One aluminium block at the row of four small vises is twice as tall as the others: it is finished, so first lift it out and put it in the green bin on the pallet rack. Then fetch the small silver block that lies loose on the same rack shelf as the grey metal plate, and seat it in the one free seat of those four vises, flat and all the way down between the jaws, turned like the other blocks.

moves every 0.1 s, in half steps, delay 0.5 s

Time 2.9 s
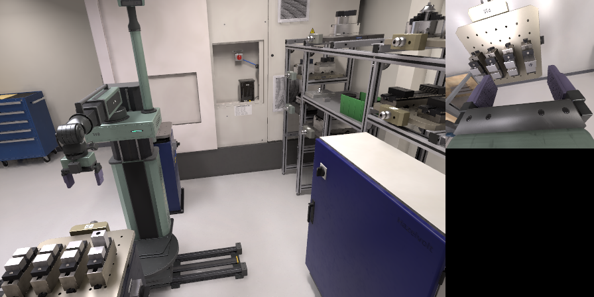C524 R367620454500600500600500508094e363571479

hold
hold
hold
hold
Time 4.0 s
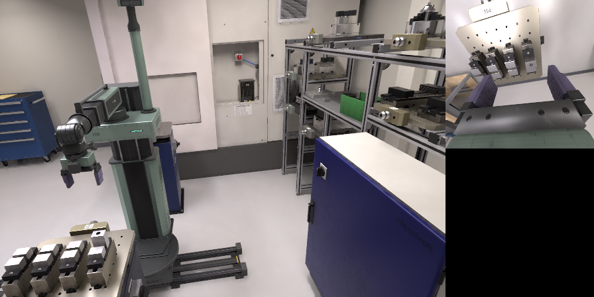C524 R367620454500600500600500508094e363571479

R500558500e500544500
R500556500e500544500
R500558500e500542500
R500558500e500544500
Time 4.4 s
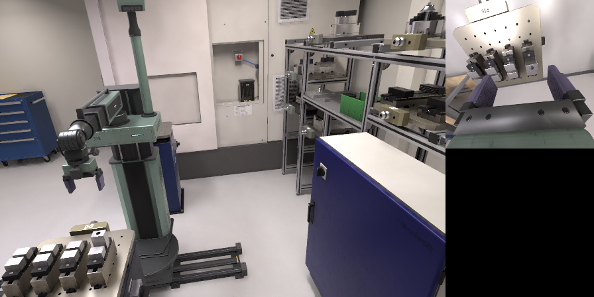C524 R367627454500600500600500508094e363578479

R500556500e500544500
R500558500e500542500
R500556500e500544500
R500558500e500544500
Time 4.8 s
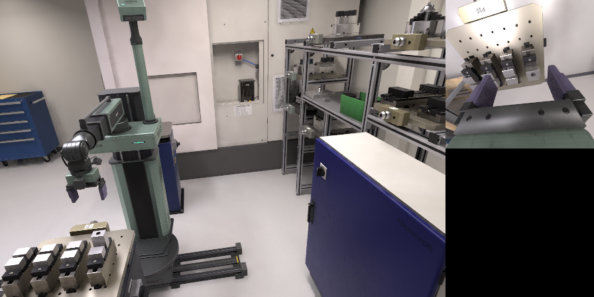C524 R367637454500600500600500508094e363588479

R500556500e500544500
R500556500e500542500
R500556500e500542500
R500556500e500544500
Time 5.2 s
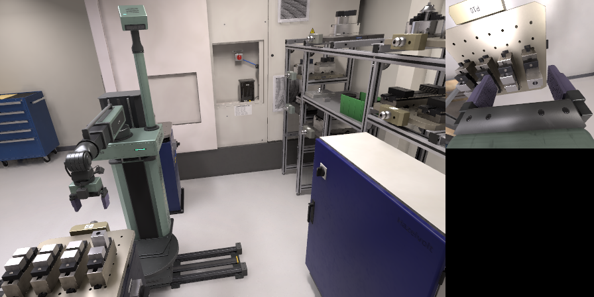C524 R367646454500600500600500508094e363598479

R500550500e500544500
R500540500e500540500
R500526500e500526500
hold
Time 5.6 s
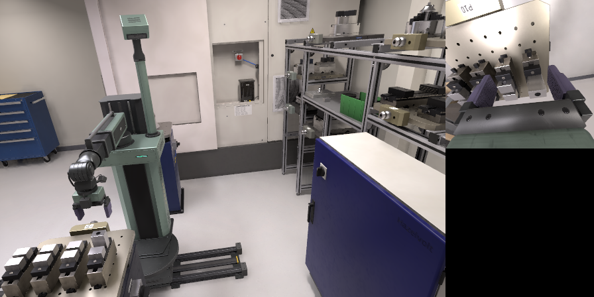C524 R367656454500600500600500508094e363608479

R500500500
hold
hold
hold
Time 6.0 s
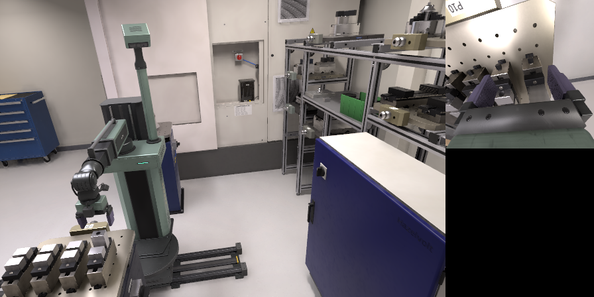C524 R367667454500600500600500508094e363618479

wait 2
R510500481488490499480
R522498462476482496500
R529496455470478497500
R529492453468478497500
R525488456470490497500
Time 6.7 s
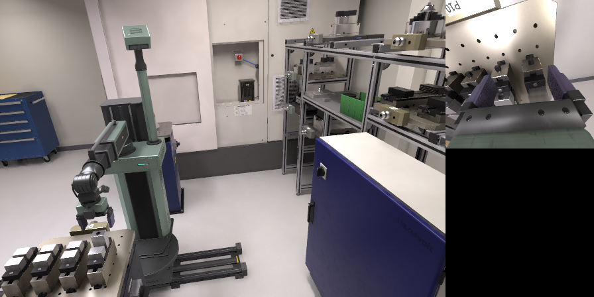C524 R367668454500600500600500508094e363619479

R518486460472502495500
R514486463475510493500
R509486467477514494500
R509488473479512494500
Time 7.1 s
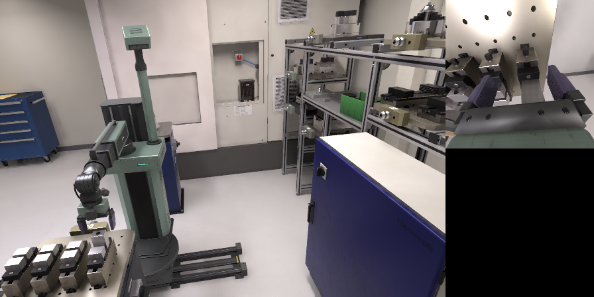C524 R370667449502599489599500517094e365619479

R508488479483510494460
R505492486490506497460
R502498496496502500460
R500500500
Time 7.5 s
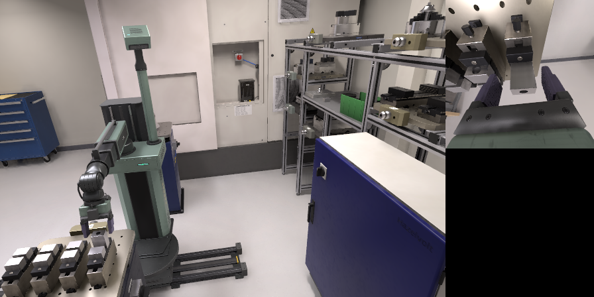C524 R375665439505594466598502520074e367619480

R500500500500500500460
R500500500502500500460
R500500500500500500490
R500500500500500500490
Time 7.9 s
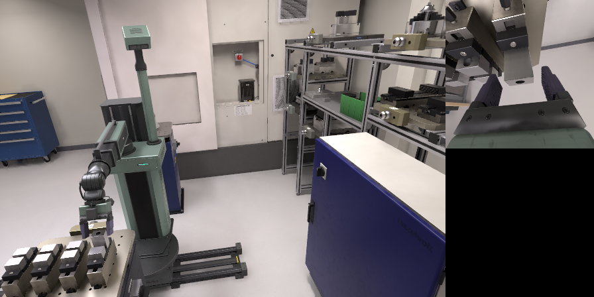C524 R376662434506589455599500513074e369619480

R500500500500500500490
hold
hold
hold
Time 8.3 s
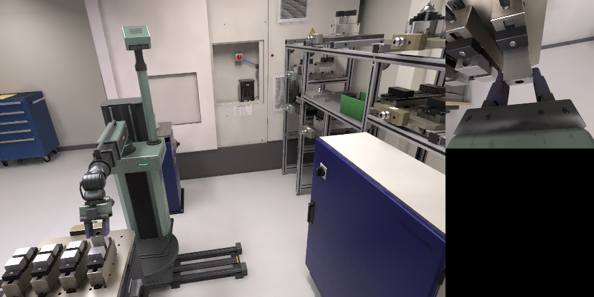C524 R376662434505589455599500512045e369619480

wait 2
R500496500
R500488500e498488500
R500478502e498478502
R500466502e498466502
R500454500e498460504
R500446500e497456506
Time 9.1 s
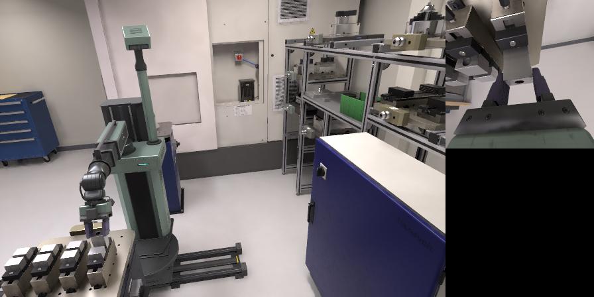C524 R376662434505589455599500512045e369619480

R500444502e497456506
R500444502e497456506
R500444500e498458502
R500446500e498456500
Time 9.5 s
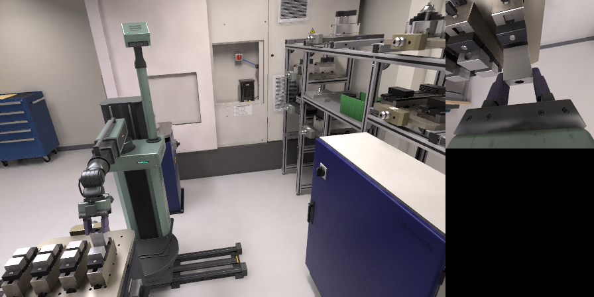C524 R376658434505589454599500512045e369614481

R500446500e498456500
R500444500e498456502
R500446500e498458502
R500446500e498456502
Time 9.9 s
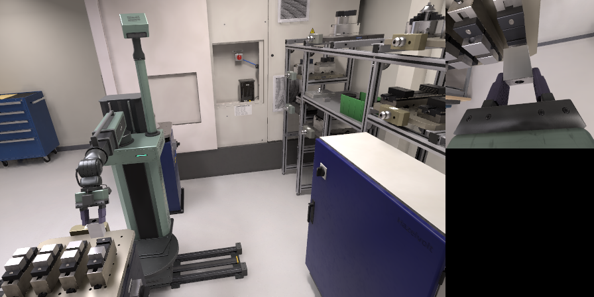C524 R376647434506588453599500512045e369604481

R500446500e498456502
R500444500e498458502
R500446500e500456502
R500446502e500456502
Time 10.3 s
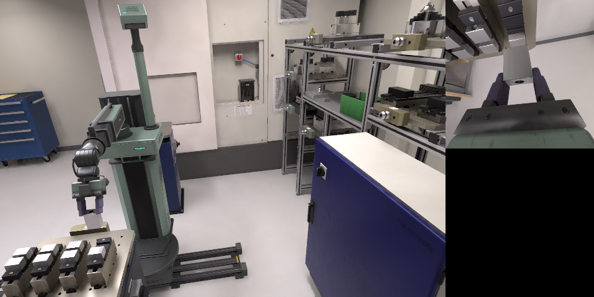C524 R376637434506588453599500512045e369594481

R500452502e500458500
R500460500e501458494
R500474500e501474494
R500492500e500492498
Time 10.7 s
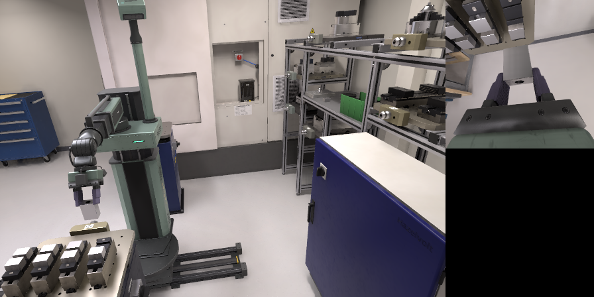C524 R376628434506588453599500512045e369584481

hold
hold
hold
hold
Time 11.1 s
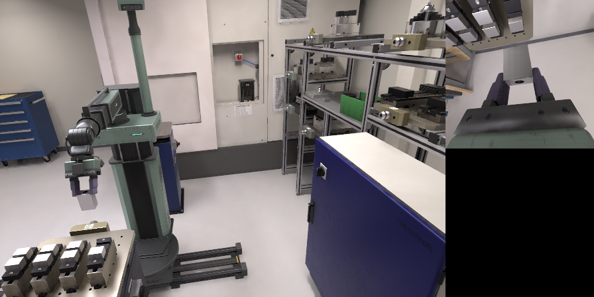C524 R376618434505589454599500512045e369574481

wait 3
B500500501
B500501505
B500504512
B499507518
B499509524
B500511530
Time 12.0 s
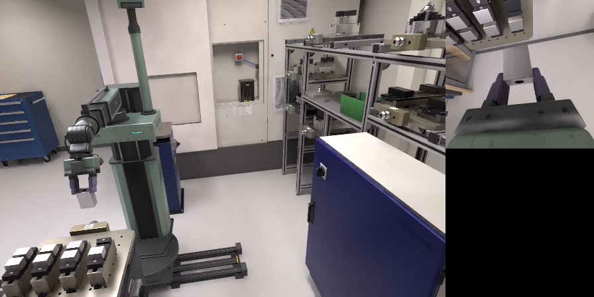C524 R376617434505589454599500512045e369573481

B500513536
B501515541
B501518546
B501521551
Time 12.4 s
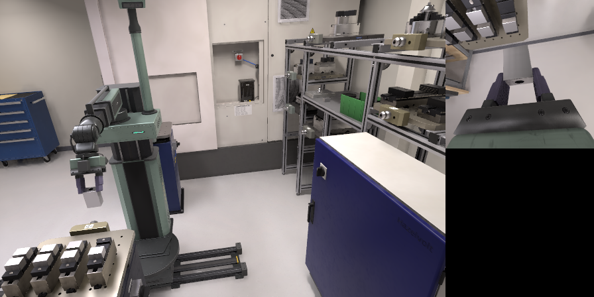C524 R381617435507589455599500515045e374573482

B504523556
B505526561
B506529564
B508531568
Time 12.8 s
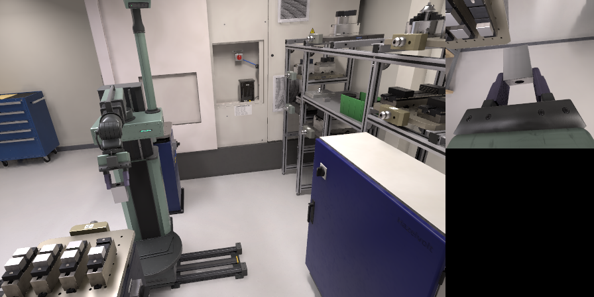C524 R406617441512589456597500526045e392573486

B510532572
B514533575
B516535577
B518537579
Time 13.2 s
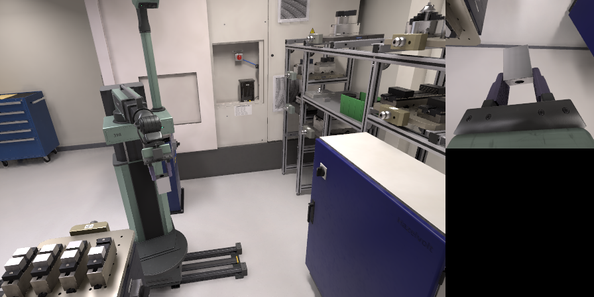C524 R443617453519589458591500542045e422573496

B522536581
B525535582
B528535583
B530533584
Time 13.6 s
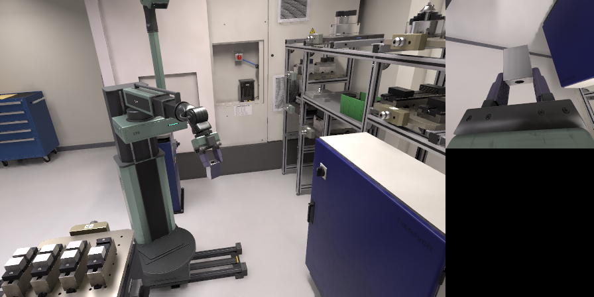C524 R489617476528589463579500561045e458573513

B532531584
B533529583
B535526582
B536522581
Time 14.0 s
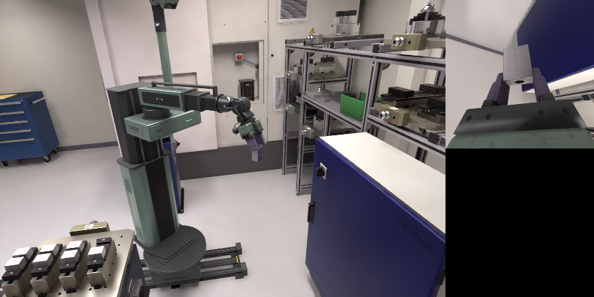C524 R535617510536589471562500579045e497573538

B535520579
B534517577
B533514574
B532511571
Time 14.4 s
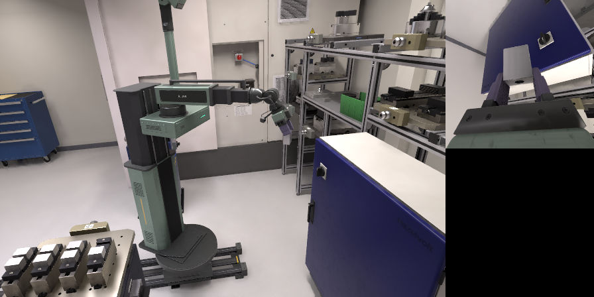C524 R575617552542589482540500592045e531573569

B531508568
B528506565
B526505560
B523503555
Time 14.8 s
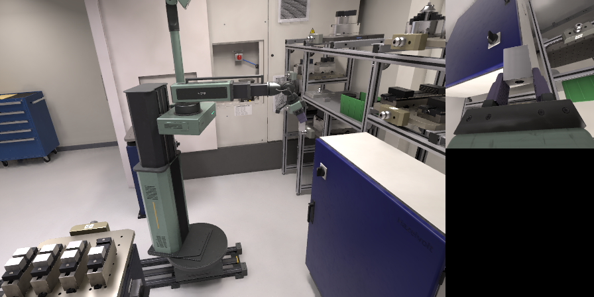C524 R603617595545589492516501599045e555573600

B520501550
B518501546
B516500540
B513499535
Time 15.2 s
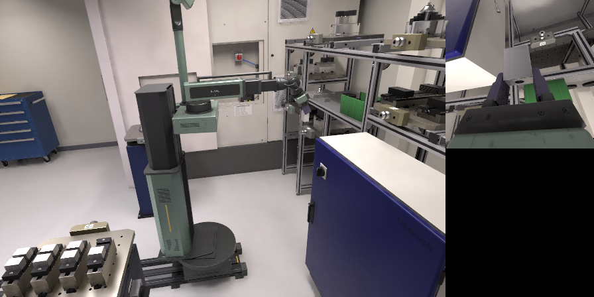C524 R616617632546589502495500600045e569573628

B510500529
B506500523
B502499517
B500500511
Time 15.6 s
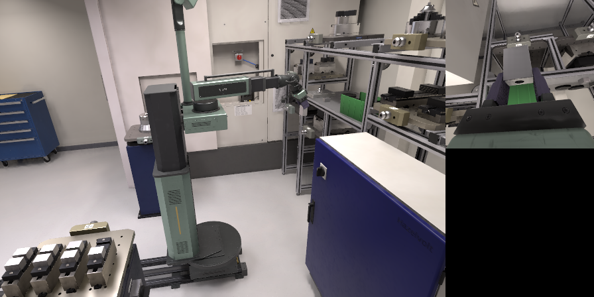C524 R620617660545589509479500598045e575573648

hold
hold
hold
hold
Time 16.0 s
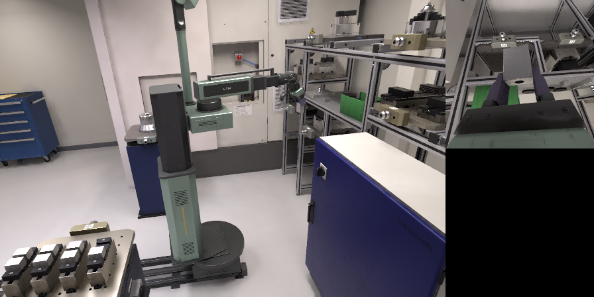C524 R620617676544589513470500595045e576573659

hold
hold
hold
hold
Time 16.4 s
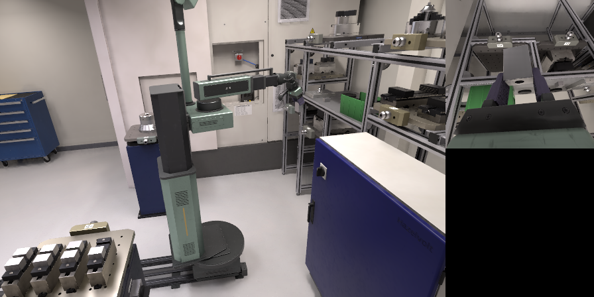C524 R619617679544589514468500595045e575573662

R528490499503500490500
R561480498508500481500
R591470497511502469500
R609460493514504461500
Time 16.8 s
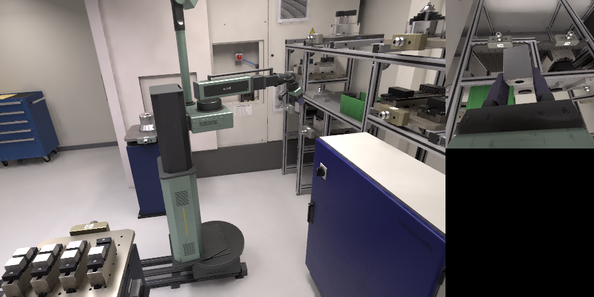C524 R619617678544589514468500595045e575573662

R616452488514504459500
R616446482512504457500
R613442477510504457500
R609440473510506457500
